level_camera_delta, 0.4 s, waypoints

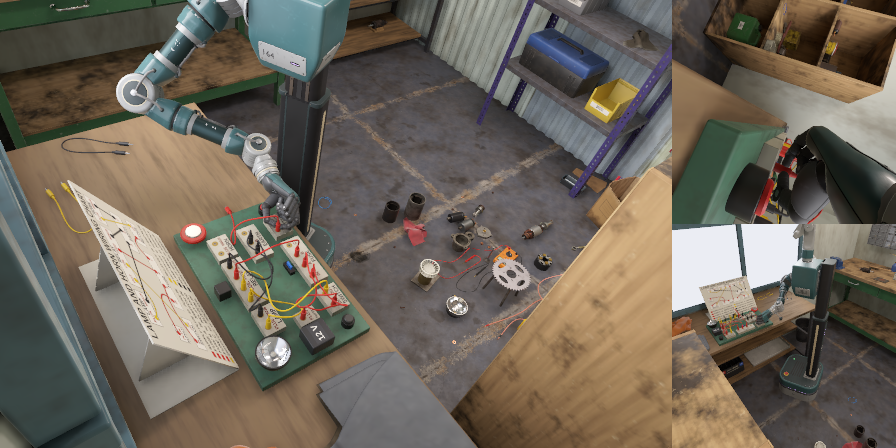R -16 956 825, -15 39 -91, 99 0 -16, 0, tips 17 35 106, 19 56 108, 6 45 63, -10 43 56, -22 42 51. Base. Camera 1791, 10 74 67, 99 -14 0

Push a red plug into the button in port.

R499497500500500500499t504512494i503487491m500499500r500500500l500500500 B500500500
